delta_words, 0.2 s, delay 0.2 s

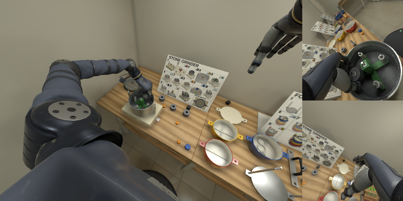R 319 193 308, 0 100 0, 64 0 77, 96, tips 15 -12 123, 21 106 124, 4 106 125, -13 107 122, -28 104 102. L -38 578 500, 1 100 1, -87 1 49, 33, tips 15 -14 124, 15 -80 125, 6 -43 74, -10 -40 66, -21 -40 59. Base. Head 40 52. Camera 710, 0 78 62, 100 0 0

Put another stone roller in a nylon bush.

R right 0 tipaway 0t500500500 L right 4 up 53 tipaway 0 open 1t500500500i500500500m500500500r500500499l500500500 B500500500 E500500
